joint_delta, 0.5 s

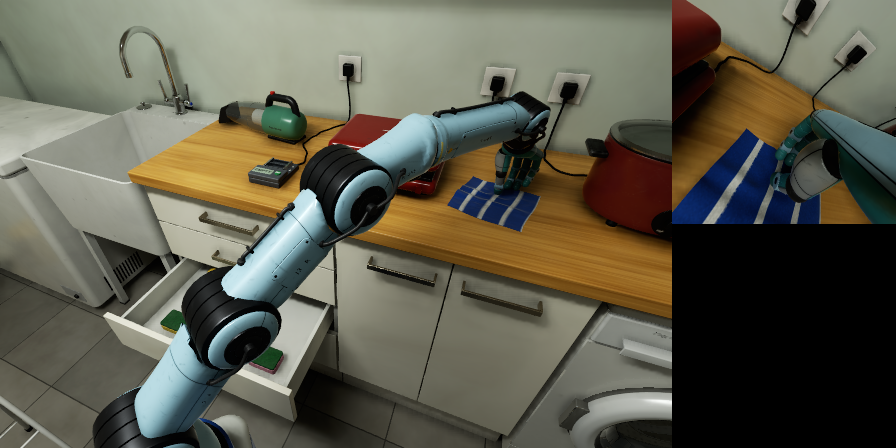R joints 78 45 1 49 14 50 -23, 500 -892 502, 0 0 -100, 50 -87 0, 19, tips 18 37 148, 25 74 149, 5 74 149, -15 75 145, -33 78 130. Camera -63 -197 1000, 73 -29 -62, -38 -92 -2

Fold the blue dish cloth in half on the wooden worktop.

R500456511542505493491522t500489500i499512500m500510500r500510500l500509500
